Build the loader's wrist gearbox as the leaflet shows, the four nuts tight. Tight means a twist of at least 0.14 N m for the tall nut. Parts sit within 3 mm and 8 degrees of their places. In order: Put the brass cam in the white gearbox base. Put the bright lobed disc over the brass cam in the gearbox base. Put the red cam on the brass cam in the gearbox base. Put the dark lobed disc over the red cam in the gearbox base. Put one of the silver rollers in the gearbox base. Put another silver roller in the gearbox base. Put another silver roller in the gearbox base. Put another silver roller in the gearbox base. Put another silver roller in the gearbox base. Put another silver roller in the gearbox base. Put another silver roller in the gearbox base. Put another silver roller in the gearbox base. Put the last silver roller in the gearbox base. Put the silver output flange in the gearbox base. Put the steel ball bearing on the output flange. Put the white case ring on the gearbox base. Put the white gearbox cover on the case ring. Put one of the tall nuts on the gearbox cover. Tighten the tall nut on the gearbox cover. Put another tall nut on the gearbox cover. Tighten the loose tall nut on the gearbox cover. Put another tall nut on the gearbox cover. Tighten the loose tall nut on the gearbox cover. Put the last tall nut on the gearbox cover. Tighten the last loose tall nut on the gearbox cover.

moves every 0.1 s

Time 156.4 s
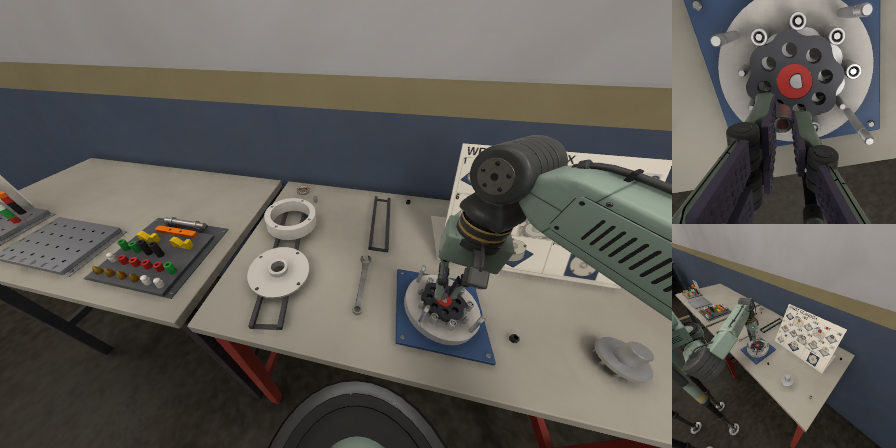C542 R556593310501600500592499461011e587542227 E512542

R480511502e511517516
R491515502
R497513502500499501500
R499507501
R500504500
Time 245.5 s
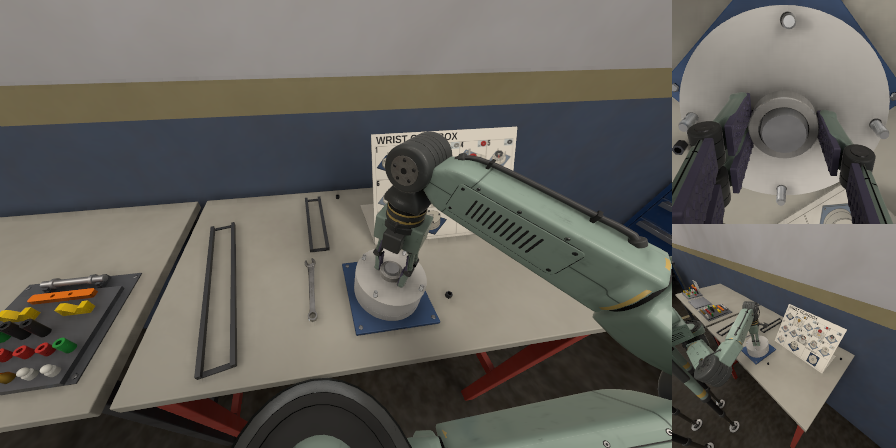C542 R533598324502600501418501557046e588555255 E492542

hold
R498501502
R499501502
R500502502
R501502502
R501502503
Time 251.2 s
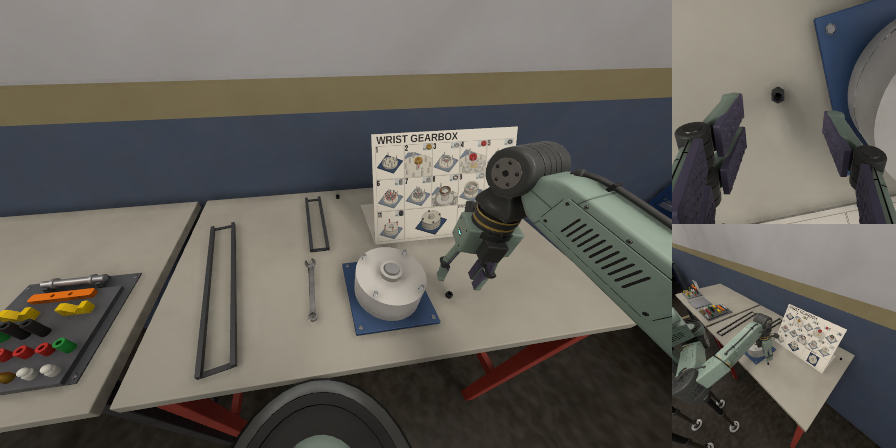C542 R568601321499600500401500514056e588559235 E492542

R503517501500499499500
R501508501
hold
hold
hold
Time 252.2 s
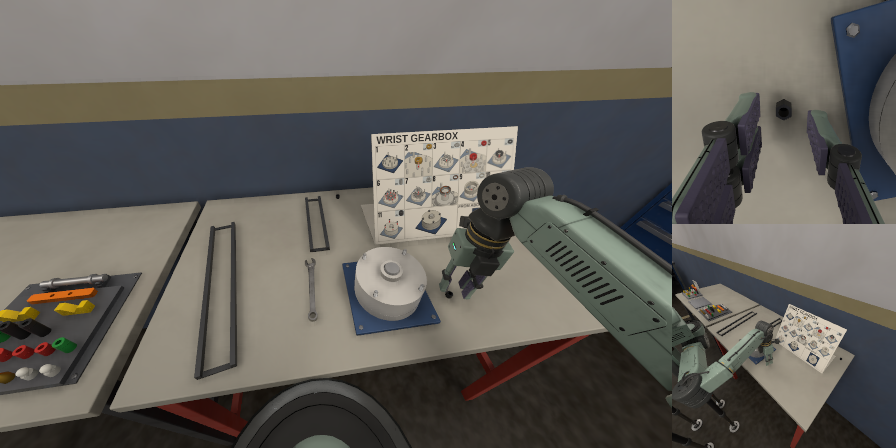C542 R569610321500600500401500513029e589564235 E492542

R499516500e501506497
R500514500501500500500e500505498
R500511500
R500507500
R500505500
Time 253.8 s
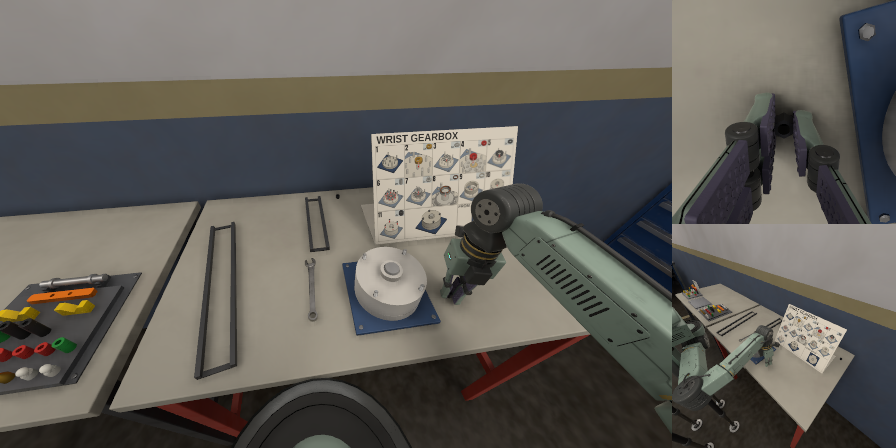C542 R569616321500600500401500513012e589567234 E492542

R498484501
R495471500500498500500
R486459497500494500500e497479504
R473453493499488500500e496474505
R459455489499482500500e496476508
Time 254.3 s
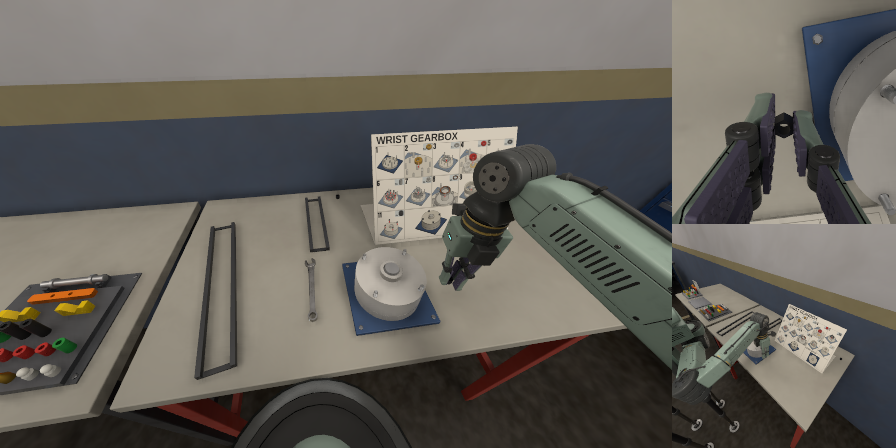C542 R561597320501600501400501501012e588559236 E492542

R448468486499476500500e498485510
R442483484499473501500e500493513
R439494483499472501500e501497518
R443500483499474501500e501499521
R450503485499477501500e501499522
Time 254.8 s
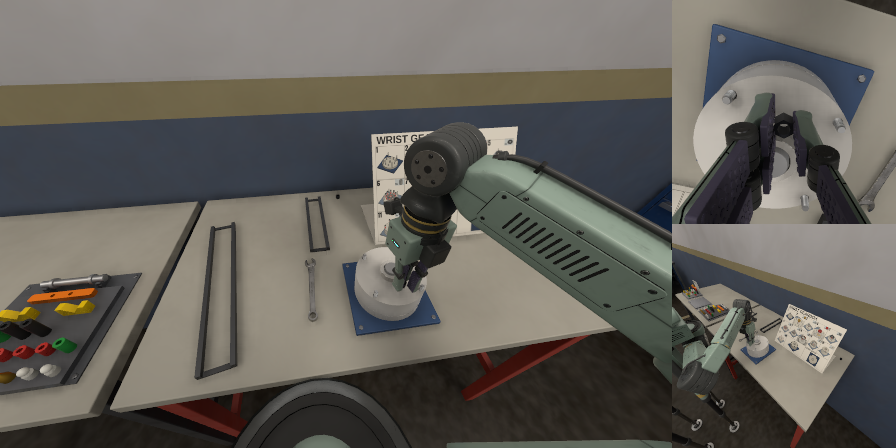C542 R533591311501600500410502457012e588554243 E492542

R463504488499484501500e500499519
R477502493500491501500e500499512
R490500497500496501500e500500505
R497500499e500501502
Re500501500
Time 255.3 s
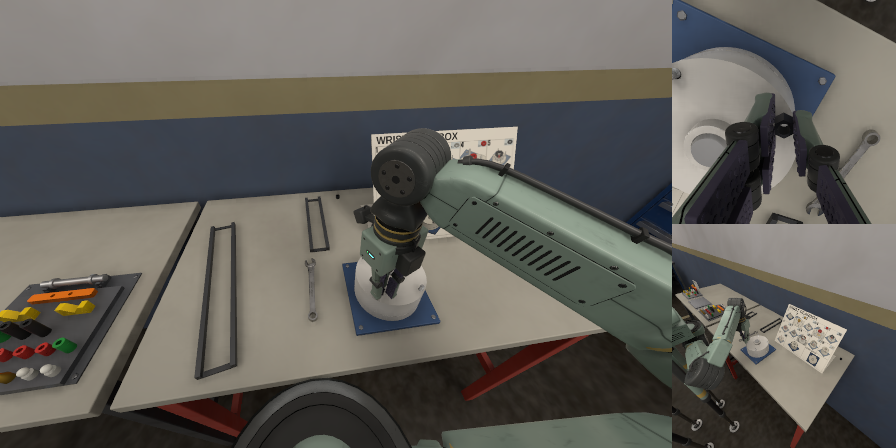C542 R524592309501600500416501446012e588554249 E492542

hold
R500500500
R499500501
R497501503
R496502505
R496503505
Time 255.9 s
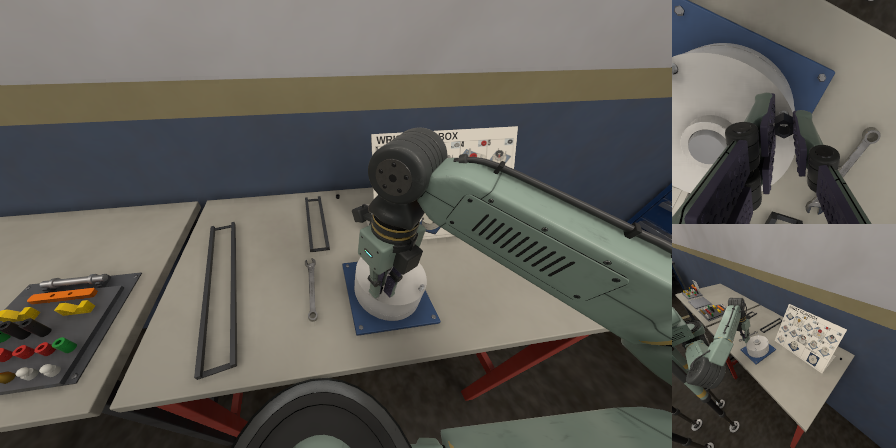C542 R523592310501600500416501446012e587553250 E492542

R497503504
R499504502
R500505501
R500505500
R499505500
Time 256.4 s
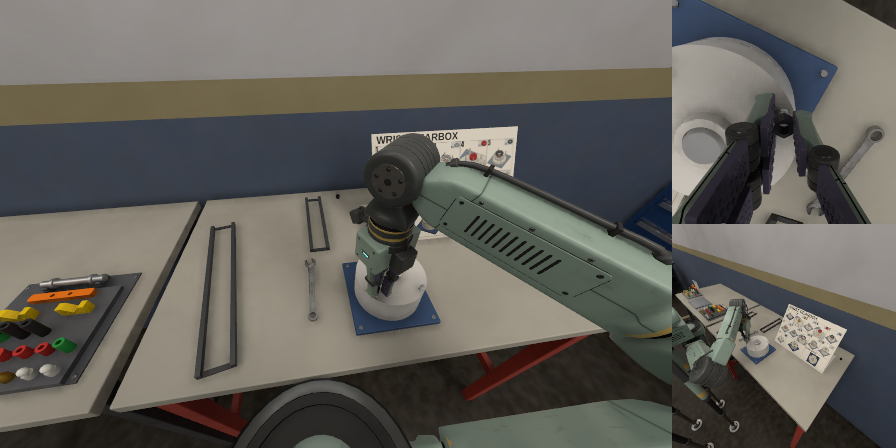C542 R523594311501600500416501446012e588554252 E492542

R499505500e500499499
R499506500
R500505500
hold
hold
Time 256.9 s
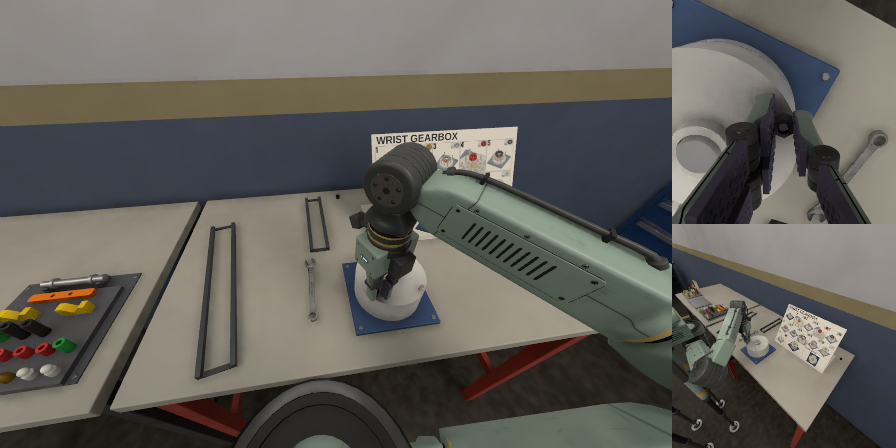C542 R523597311501600500416501446012e588555251 E492542

hold
R499500500500518501500e497489493
R499500501500538501500e493476486
R499500501500553500500e489466481
R500500501500559500500e491478488
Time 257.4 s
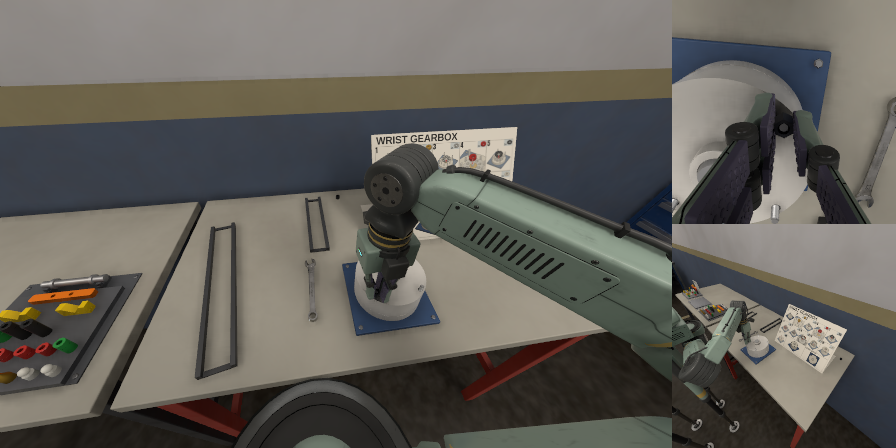C542 R523597311500600500401500488012e585547247 E492542

R500500501500562500500e497493496
R500500501500563500500e500501501
R500500501500563500500e499497499
R500500501500562500500e498495498
R500500501500563500500e499498499
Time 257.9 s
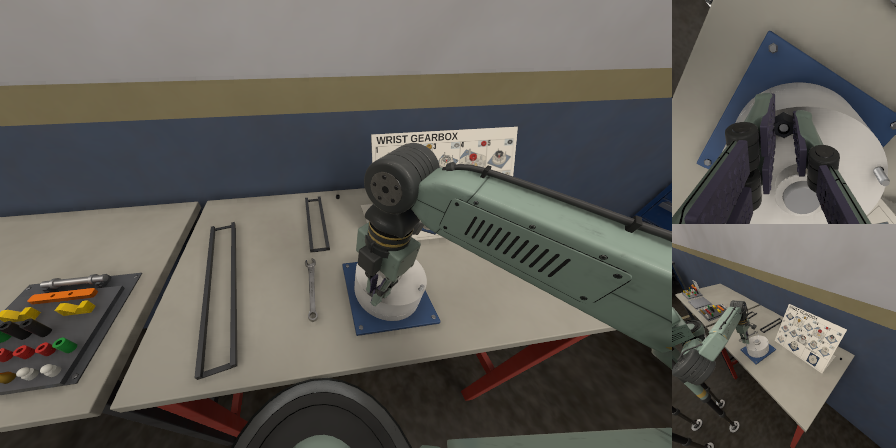C542 R523597311500600500445500584012e584543245 E492542

R500500501500563500500e501502501
R500500501500563500500e502504502
R500500500500563500500e499498499
R500500500500563500500e500501501
R500500500500563500500e499498499
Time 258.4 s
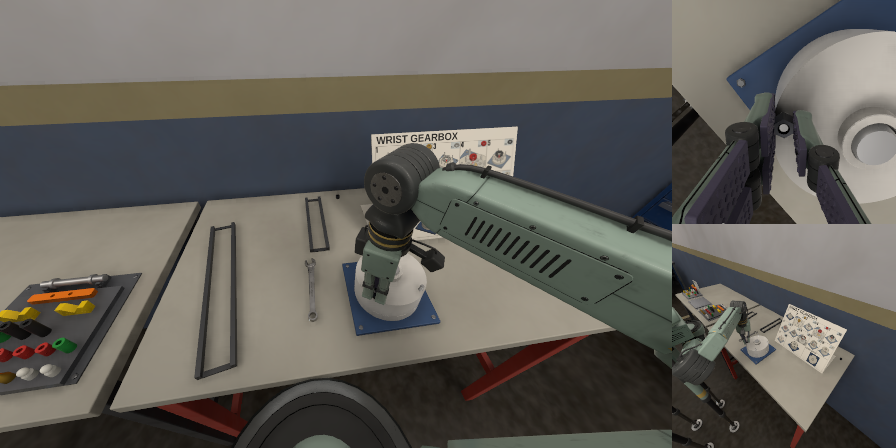C542 R523597311500600500552500586012e584544245 E492542

R500500500500562500500e500499499
R500500499500562500500e500500500
R500500499499563500500e501503502
R499500499499563501500e501503502
R499500499500562500500e501502501
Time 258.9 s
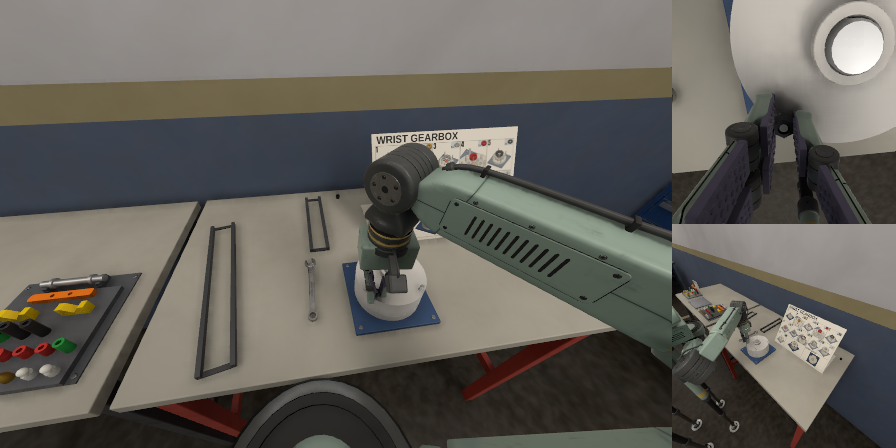C542 R523597311500600500600500502012e584544245 E492542

R499500499500562500500e499496497
R499500499500563501500e498496497
R499501499500562501500e500501500
R499500499500563501500e502506503
R499500499500563501500e500503501
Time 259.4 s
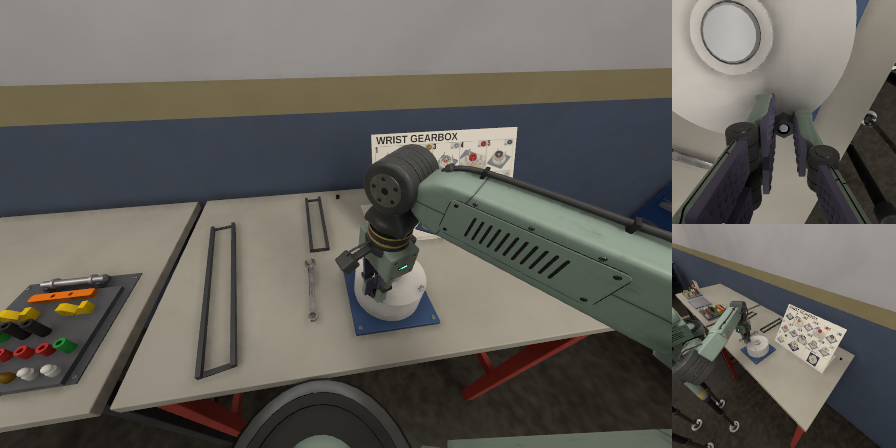C542 R523597311500600501535500406012e584544245 E492542

R499500500500562501500e498496497
R499500500500559501500e498496497
R499500500500537501500
R499500500500515500500
hold
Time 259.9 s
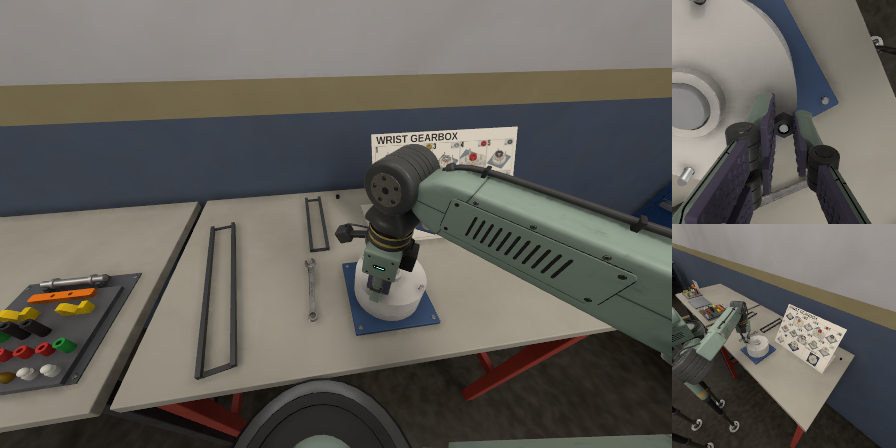C542 R523597311500600500459500409012e583542244 E492542

hold
R500500500
hold
R500500500500500500500
hold
R500500500500499500514
R499500500500485500509
R499501500500467500500
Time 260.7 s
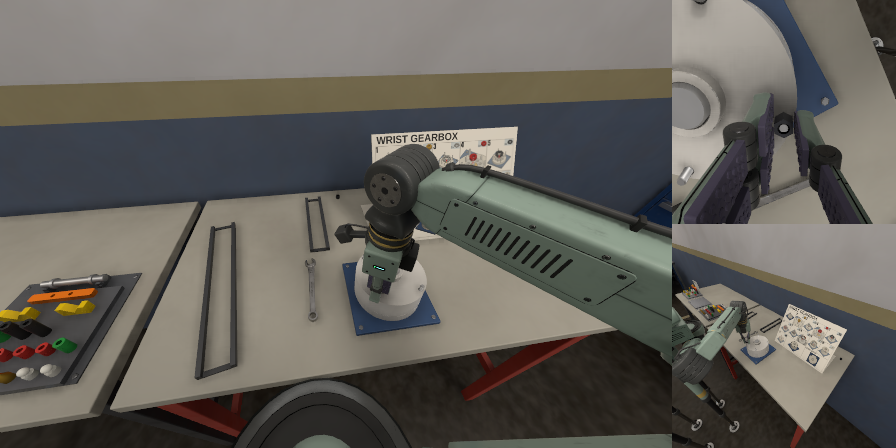C542 R523597311500600500460500408014e584543244 E492542

R499501500500451500500
R500501499500442500500e510534520
R500500499500438500500e506520511
R500500499500438500500e501504502
R500500499500439500500e499499500
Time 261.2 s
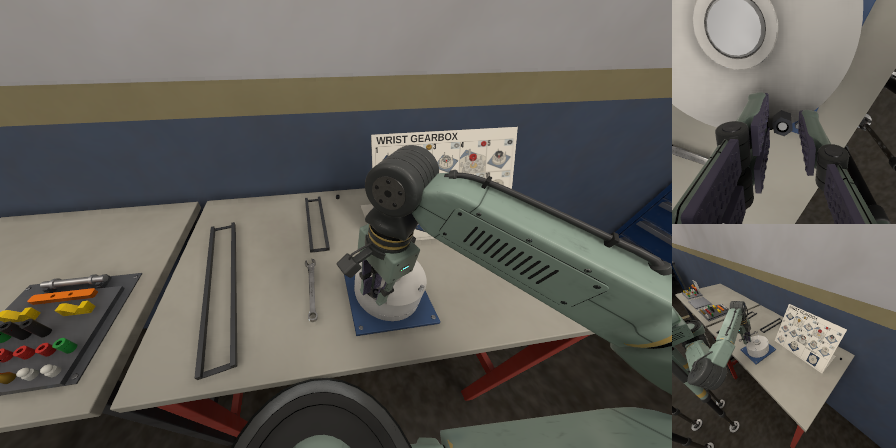C542 R523597310499600501560501420021e588555250 E492542

R500501498500439500500e499500499
R501500499500439500500e500500498
R501500498500437500500e500501499
R502500499500438500500e500501499
R502501500500439500500e500499498
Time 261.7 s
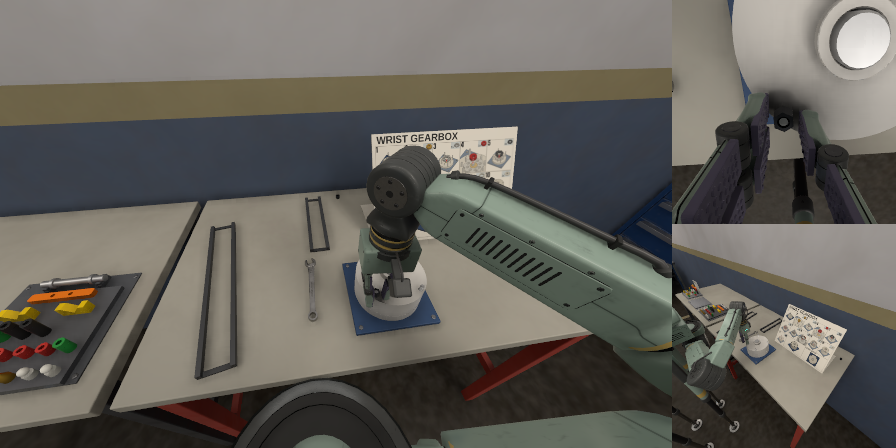C542 R523597310499600500599501517021e588555249 E492542

R503500501501438500500e500503500
R503500501501439500500e500504501
R502500502500438500500e500500501
R501500502500438499500e499494499
R500500502501438500500e498493497
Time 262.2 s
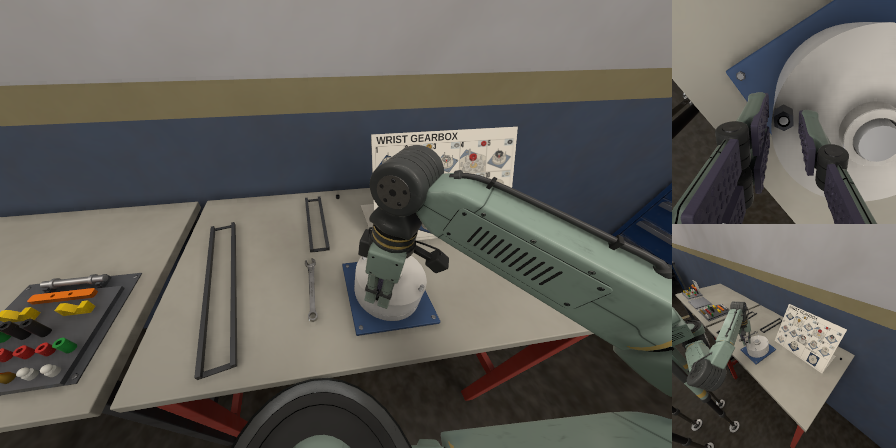C542 R524597311500600500529501596021e588555249 E492542

R500500503501438500500e500499500
R500499503500439500500e500501505
R499500503500438500500e500501505
R498500503500439500500e500498503
R497500502501438500500e499496501
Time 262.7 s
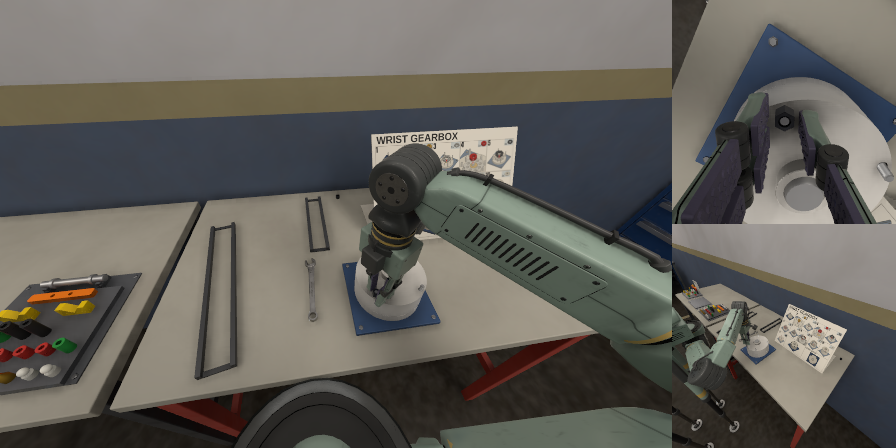C542 R524597312500600500428500570021e588555251 E492542

R497499502501437500500e499499504
R497500501500438500500e501503505
R497500500500437500500e501505507
R497500499500440500500e502508507
R498499499500459500500
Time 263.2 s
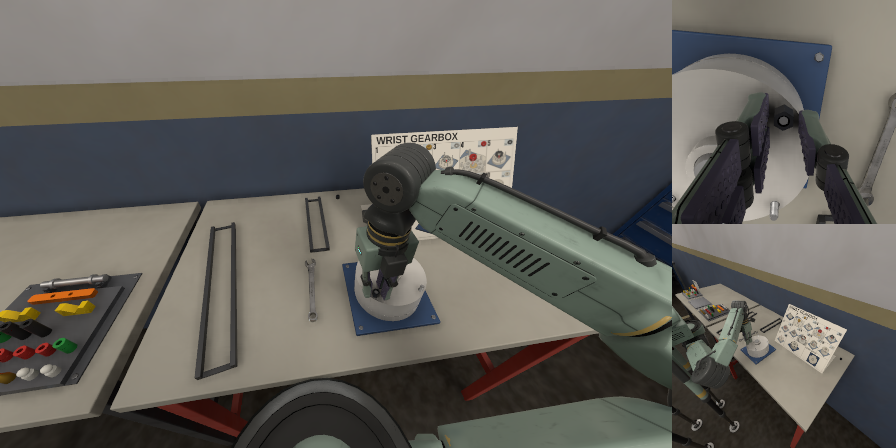C542 R522597312500600500405500468021e588556253 E492542

R500500500500481500500
hold
R500500500
R500500500500502500479
R501500500500515500500e497488493
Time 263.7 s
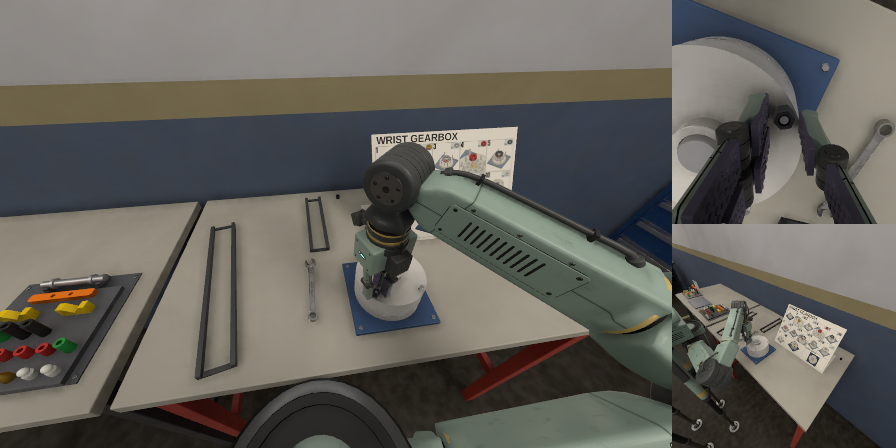C542 R522597312500600500412500453021e589558255 E492542

R502501500500533500500
R502500500500548500500e492470481
R503500500500557500500e488464477
R503500499500560500500e491476483
R503500498500561500500e497494493
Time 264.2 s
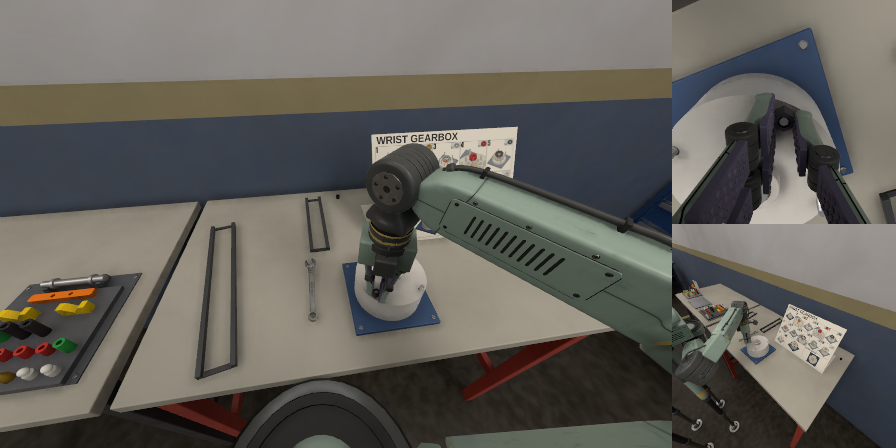C542 R523597312500600500405500532012e585545246 E492542

R503500498500563500500e498497495
R503500498499562500500e499498496
R502500497499561500500e500500497
R501500497499561500500e500500498
R500500497499562499500e500499499
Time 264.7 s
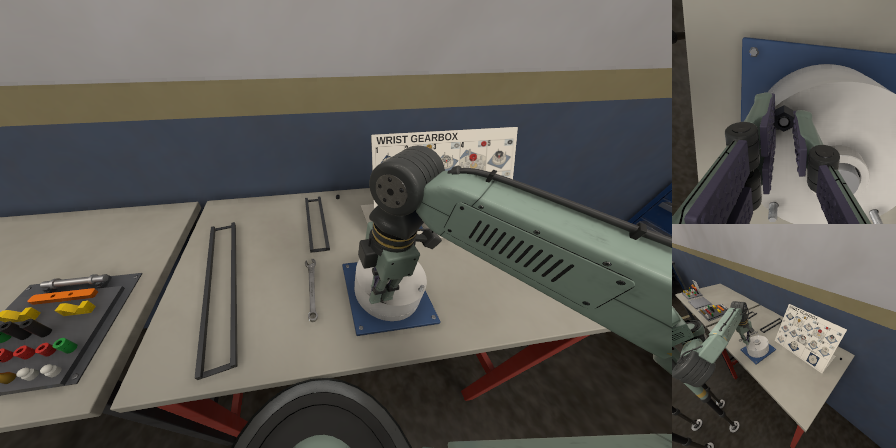C542 R524597311499600500476500597012e585545244 E492542

R500500496499562500500e498497496
R499500496500561500500e498497496
R499500496500562500500e499499498
R498500497499561500500e501502502
R498500497499562500500e501503503
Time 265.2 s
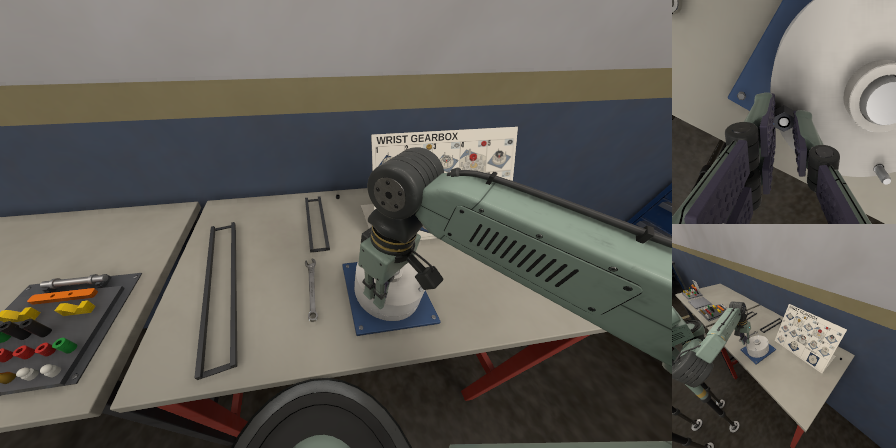C542 R524597310500600501582500557012e584544243 E492542

R498500498499562500500e499497500
R498500499499561501500e498494499
R497500499500562501500e498496500
R497500500500562500500e501502505
R497500500499562500500e503506507
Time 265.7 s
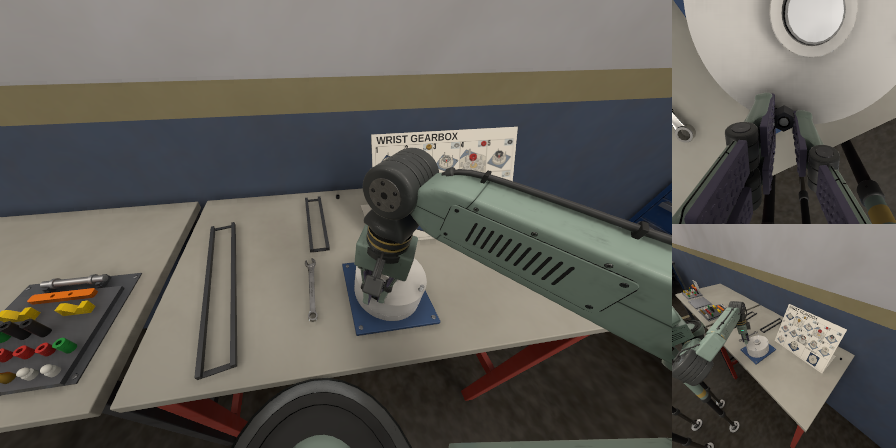C542 R523597310500600501592501461012e584543243 E492542

R498500501499561501500e502505507
R499499502500563500500e502504506
R499499502500562500500e501503506
R500500503500561500500e497494500
R500500503500560500500e497492498
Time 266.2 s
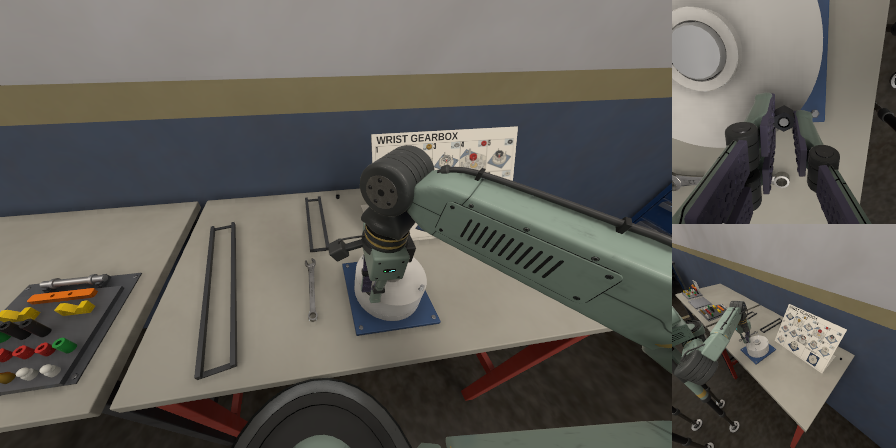C542 R522597311500600500498500400012e584544246 E492542

R501500502500543500500e498495499
R501500501500518500500
R500500500
hold
R500500500500498500514
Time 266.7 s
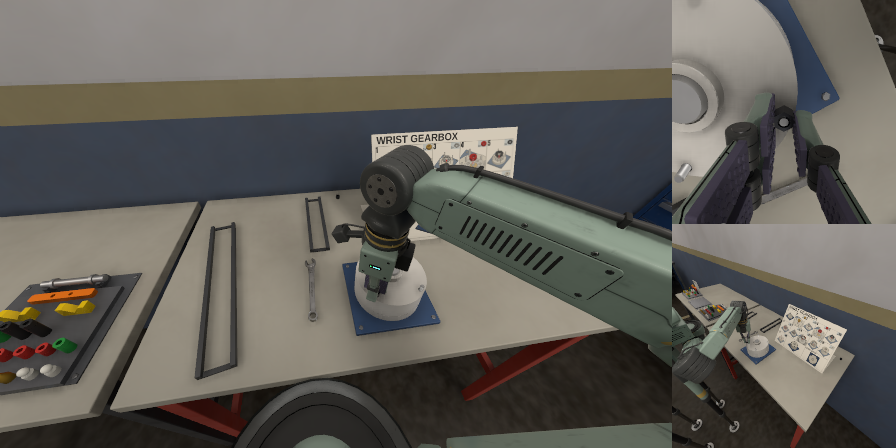C542 R522597311500600500460500408012e584542246 E492542

R500500499500485500508
R500500499500467500500
R500501498500451500500
R500501498500443500500e509529514
R500500497500440500500e504515506
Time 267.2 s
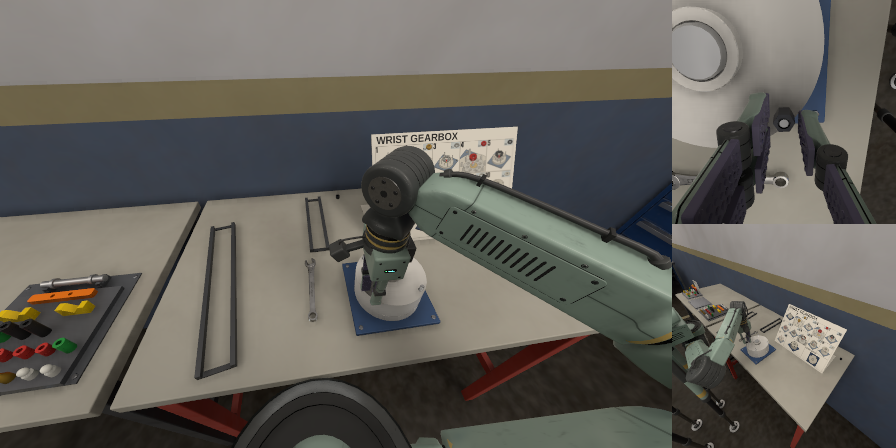C542 R522598311500600500510500400020e587554251 E492542

R501500497500438499500e501504501
R502500497500438499500e501501498
R502500498500438500500e501504499
R503500499500438500500e502508500
R503500500500437500500e501504499
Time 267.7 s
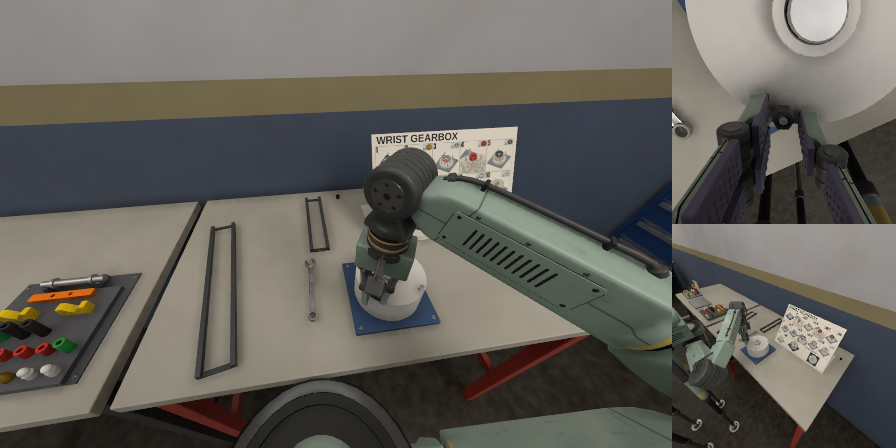C542 R523597310500600500597500474020e588557251 E492542

R503500500500437500500e499497496
R503500500500439500500e498493494
R503500501500438500500e499498498
R502500503500439500500e500500501
R501501503500439500500e500499501
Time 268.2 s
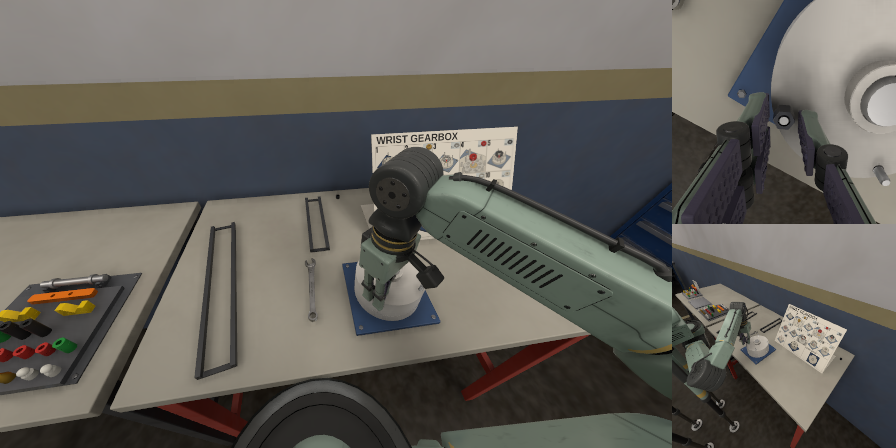C542 R524597310499600500567501575020e588556249 E492542

R501500503500437500500e500497500
R501500503501437500500e499497499
R501500503501438500500e499499501
R500500503500438500500e499497502
R499500503500438500500e500501505
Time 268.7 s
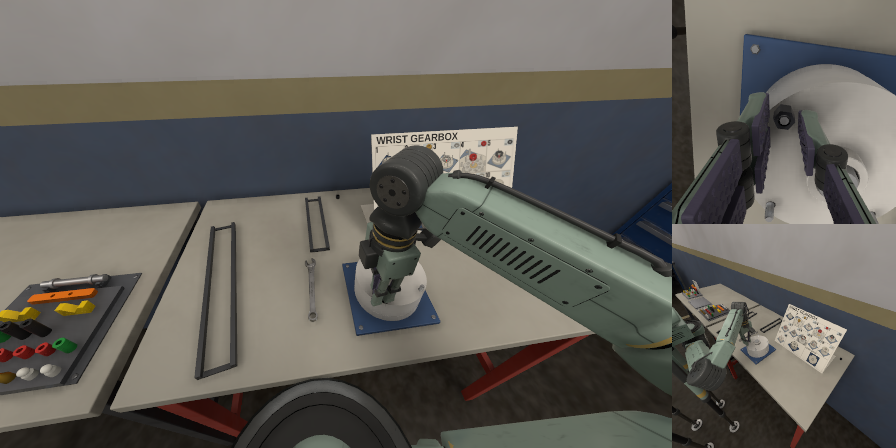C542 R524598312500600500462500593020e588555250 E492542

R498500502500438500500e500500504
R498500501501437500500e499498501
R497499501501438500500e499496500
R496499501500438500500e500501506
R497499500500439500500e500503506
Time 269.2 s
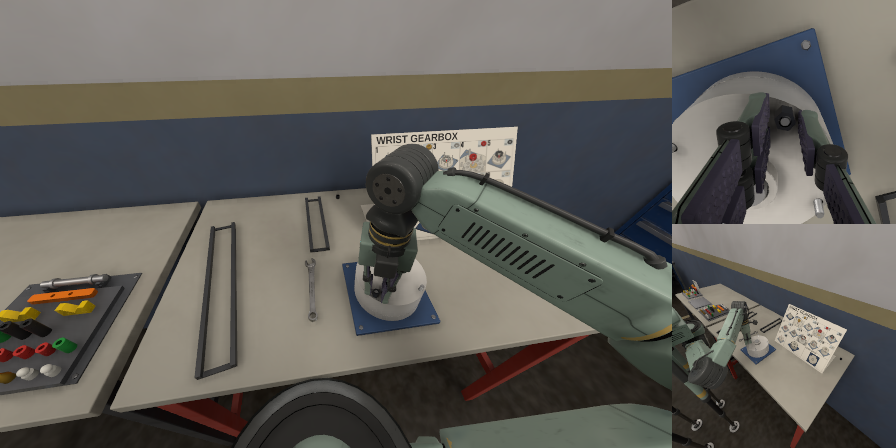C542 R523597312500600500400500507020e588555252 E492542

R498500499500440500500e503513509
R498501499500459500500
R499501500500482500500
hold
hold
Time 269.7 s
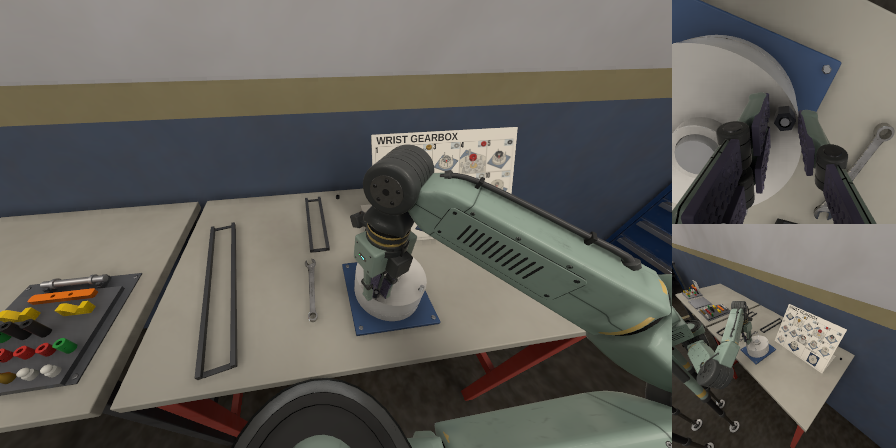C542 R522598312500600500413500450020e589560255 E492542

R501500500500519500479e497487492
R502501501500538500500e495477485
R503500500500552500500e492469479
R503500499500558500500e489465477
R504500500500560500500e492476483
